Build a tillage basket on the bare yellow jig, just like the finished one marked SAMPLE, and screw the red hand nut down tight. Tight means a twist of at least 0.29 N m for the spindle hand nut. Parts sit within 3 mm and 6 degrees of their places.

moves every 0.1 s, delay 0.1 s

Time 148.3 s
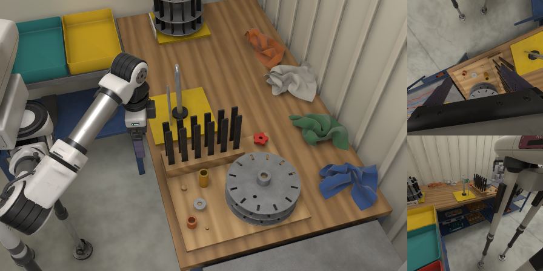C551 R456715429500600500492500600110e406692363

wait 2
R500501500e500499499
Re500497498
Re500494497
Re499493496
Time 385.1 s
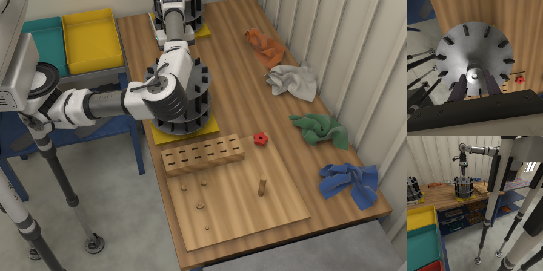C551 R475730519500600500595500530039e475677429

R500513500
R500512500
R500509500
hold
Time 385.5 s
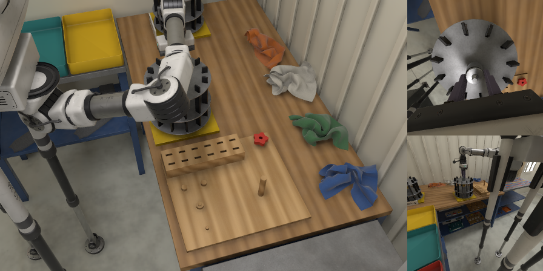C551 R475734519500600500595500530039e476679429

hold
hold
R500501500500500500515
hold
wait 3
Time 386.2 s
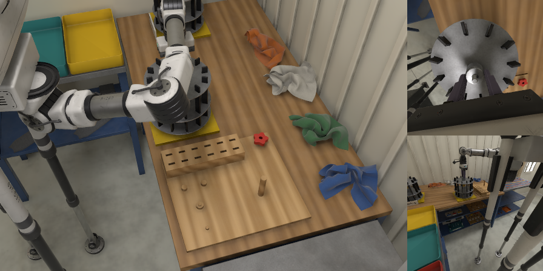C551 R475735519500600501595500530047e476679429

hold
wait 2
R501488499500498500518
R505477498500494500500
R515474493500488500500
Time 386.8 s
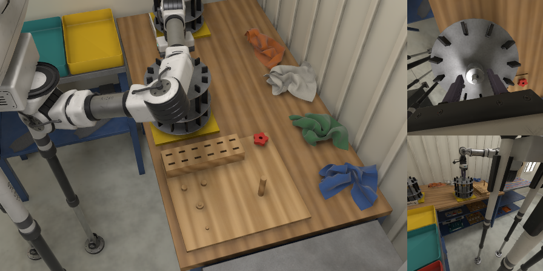C551 R475735519500600500595500530054e476679428

R527482487500481500500
R539496481500473500500
R547508477499467500500
R550518475499462500500
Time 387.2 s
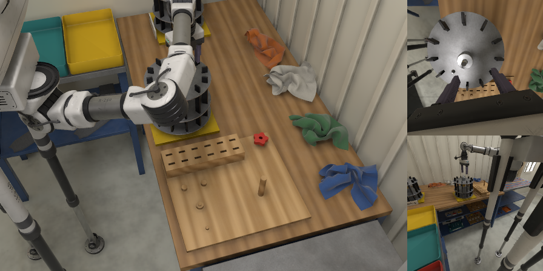C551 R483727515500600501587500549072e475679425

R550523476500460500500
R548526476500460500500
R547528477500462499500
R546529477500466499500
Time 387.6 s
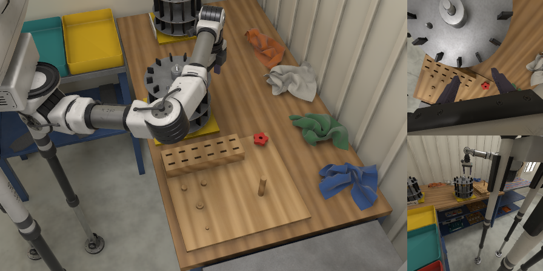C551 R505735504499600501544500590072e476689420

R546530478500471499500
R545532478500482499500
R544534479500492499500
R542537480
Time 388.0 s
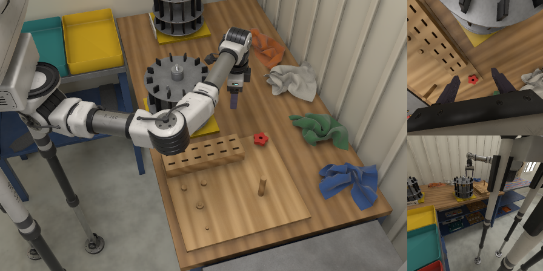C551 R524747495500600501506499600072e477697418

R540539482
R535543484
R529545486
R520539491500500499500
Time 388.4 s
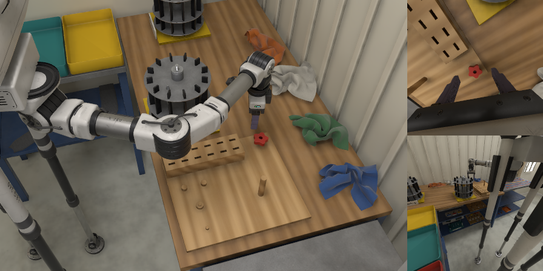C551 R540763487499600501504499600072e478705421

R511530496
R504516499
hold
R500500501
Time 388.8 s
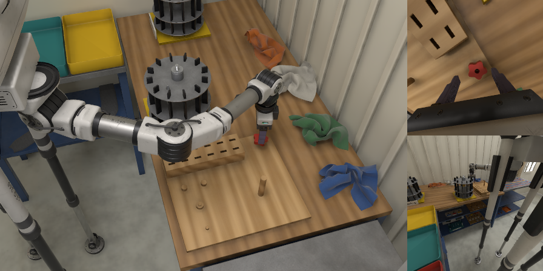C551 R545776484500600501504499600072e479711424

hold
hold
hold
R501507502500498500500
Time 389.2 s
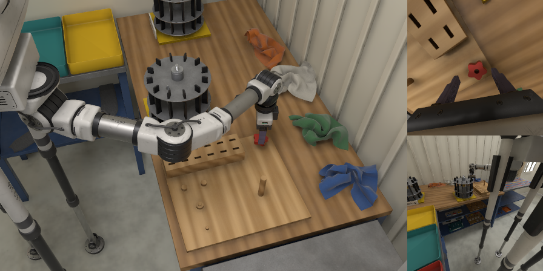C551 R546776485500600501504499600072e479711424

R501514503500496500500
R501520503
R501519502500498500500
R501517501
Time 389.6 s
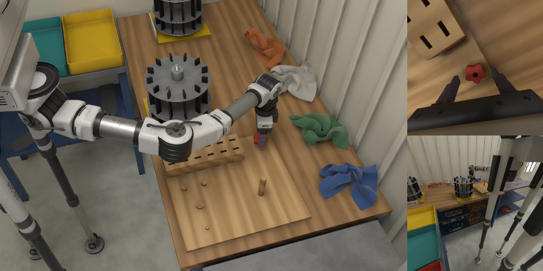C551 R546782486500600501501499600072e479714425

R500513500
R500508500
hold
hold
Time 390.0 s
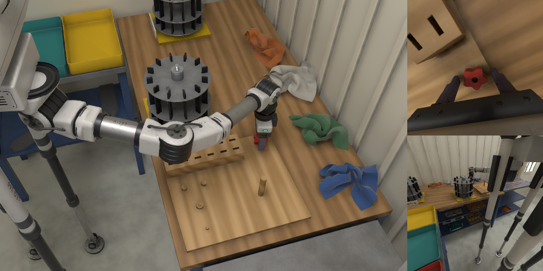C551 R546787486500600501500499600072e479716426

hold
R500500500500500500460
R500500500500500500460
R500500500500500500460
R500500500500500500460
R500500500500500500460
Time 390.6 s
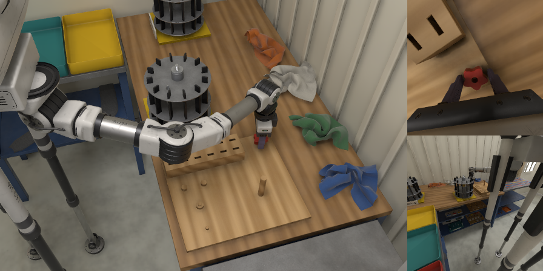C551 R546787486500600501500499600049e479716426

R500500500500500500490
R500500500500500500490
R500500500500500500490
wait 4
R500490500
R500478500500499500500
R499464500500495500500
R497457501500491500500
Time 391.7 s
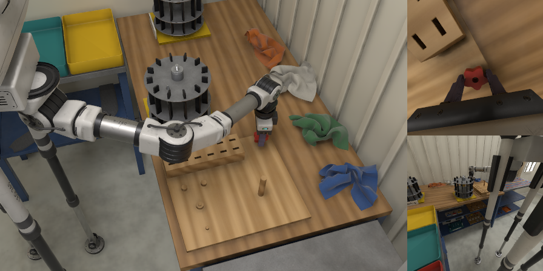C551 R546784486500600501500499600049e479714426

R493449504500486500500
R487445507500482501500
R481445509499479501500e498476495
R475448511499478500500
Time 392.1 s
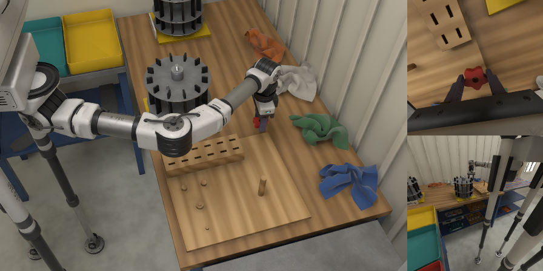C551 R543763487500600501481499598049e479704423

R469454514500476500500
R464458517500475501500
R459463520500475501500
R455468521500474501500
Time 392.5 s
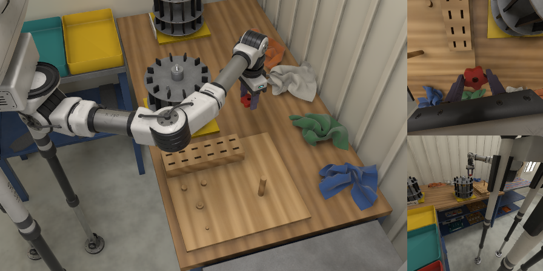C551 R531744492501600500450500587049e478695421

R452473522500474501500
R451477523500474501500
R449480524500474501500
R448482525500475501500
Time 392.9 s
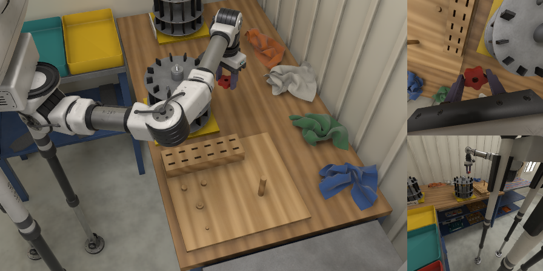C551 R512732501500600500423500563049e476690420

R448484525500477501500
R448486525500478501500
R449489525500480501500
R452494523500483500500
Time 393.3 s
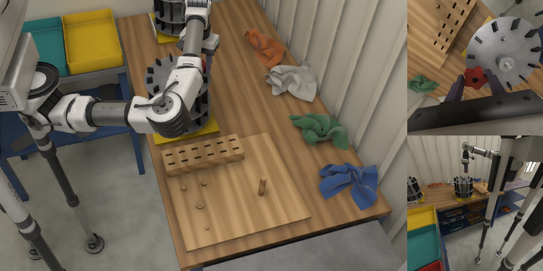C551 R491725511500600500406500534049e477686424

R463502517500488500500
R476508511500492501500
R489508505501496501500
R496504502
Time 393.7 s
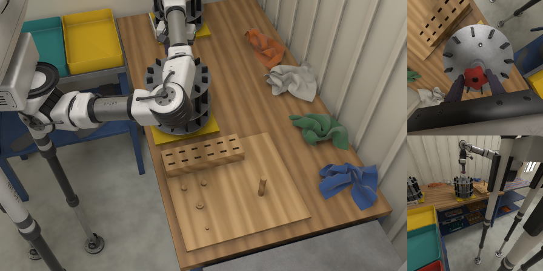C551 R476725518500600500401500516049e478686430

R499500500500500500500
R500499500
R500500500
R501504500
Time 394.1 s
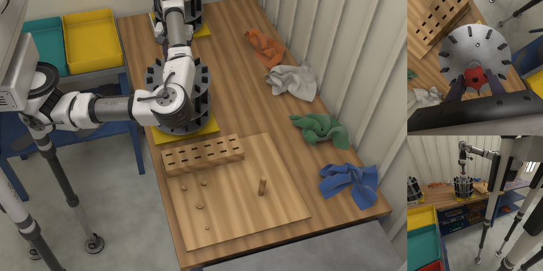C551 R475726519500600500401500514049e478686431

R500507500
R500508500
R500507500
R500507500
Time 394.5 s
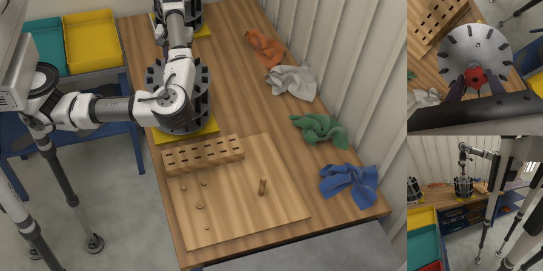C551 R475728519500600500401500514049e479688431

R500506500
R500504500
hold
hold
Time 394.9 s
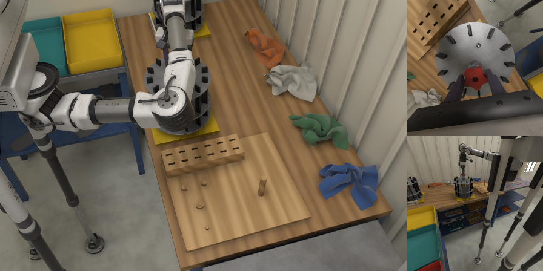C551 R475730519500600500401500515049e479689430

R499502500500524500500
R499502500500549500500
R499502501500563500500
R499502501500564500500
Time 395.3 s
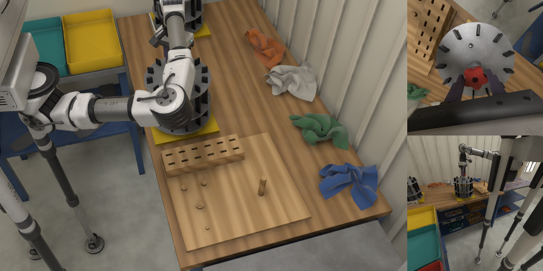C551 R475730519500600500410500545049e478686430

R500502500500564499500
R500502500500564499500
R500502500500564499500
R500501500500564500500
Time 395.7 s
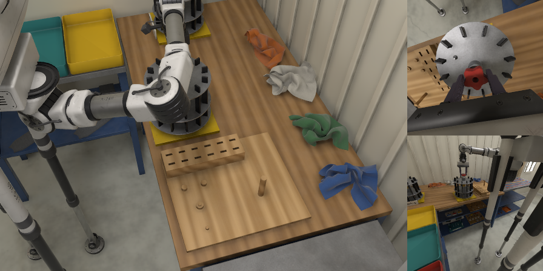C551 R475730519500600500489500599049e476680429

R500501500500564500500e497492500
R500501500500564500500e498495501
R500501500500563500500e501502501
R500501500500563500500e500500501
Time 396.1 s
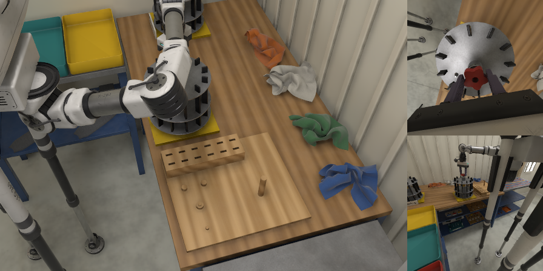C551 R475730519500600500562500578049e475675429

R500501500500563500500e500500501
R500501500500564500500e500500500
R500501499500564500500e499497500
R500501499500563500500e501503500
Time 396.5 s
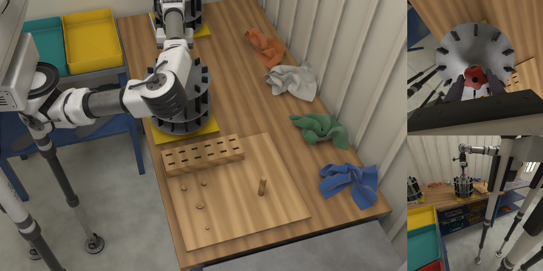C551 R475730519500600500600500501049e475675429

R500501499500563500500
R500501499500563500500e501503501
R499501499499563500500e500499501
R499501499499563500500e502505501
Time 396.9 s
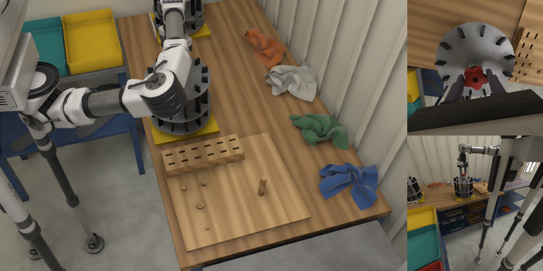C551 R475730519500600500555501417049e475674429

R499501499500564500500e499498500
R499501499500564500500e500501500
R499501499499563500500e500500501
R499500500500563500500
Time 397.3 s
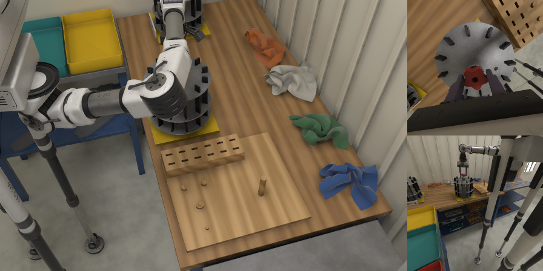C551 R475730519500600501469500405049e475675429

R499500500500563500500e499497500
R499500500500559500500e500499501
R499500500500539500500
hold
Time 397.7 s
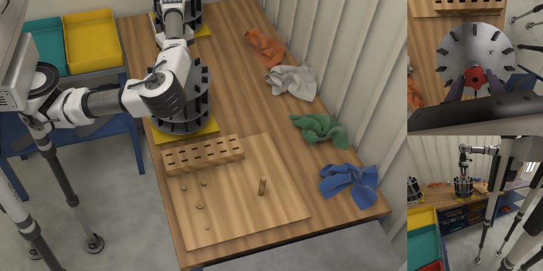C551 R475730519500600500409500459049e474674428

hold
hold
R500500500500500500513
hold
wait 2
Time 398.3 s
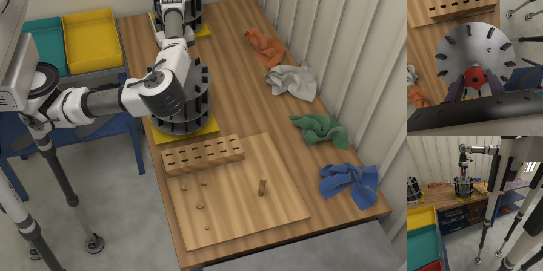C551 R475730519500600500406500465053e474673428

hold
hold
R500500500500487500500
R499501500500464500500
R499501501500446500500
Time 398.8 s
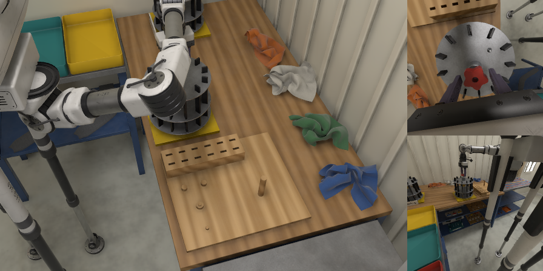C551 R475730519500600500409500459062e474673428

R500501501499439500500e508522503
R500500501499438500500
R499501501500438500500
R499500500500438500500
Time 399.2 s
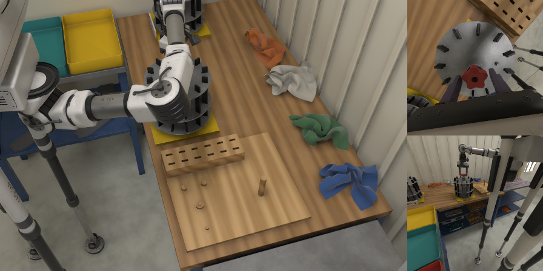C551 R475731519500600500466500406062e477681430

R500500500500438500500
R500500500500438500500e501504501
R500501500500439500500
R500500500500439500500
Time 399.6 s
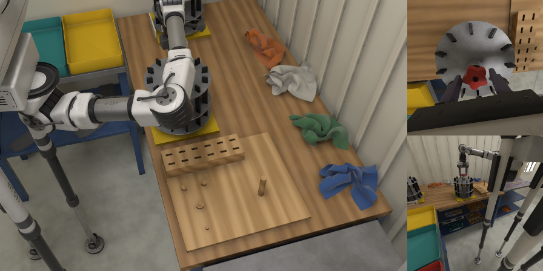C551 R475731519500600500550500414062e478686430

R500500500500438501500e500500501
R500500500500438500500e499496500
R500500500500438500500
R500500500500438500500e499497500
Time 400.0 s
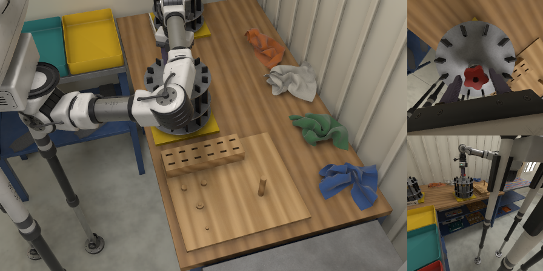C551 R475731519500600500598500482062e478686430

R500500500500438500500
R500499500500439500500
R500500500500439500500e500499500
R500501500499438500500e499494500
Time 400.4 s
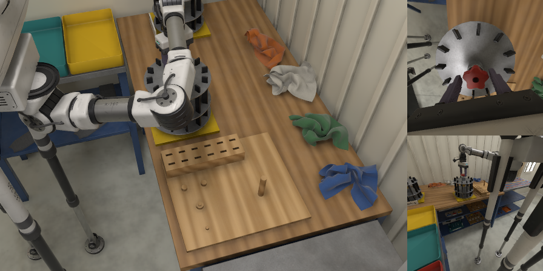C551 R475731519500600500577500564062e479688430

R500500499499438500500
R500500500500438501500e500500500
R501500500500438501500
R500500500500438500500e501504501
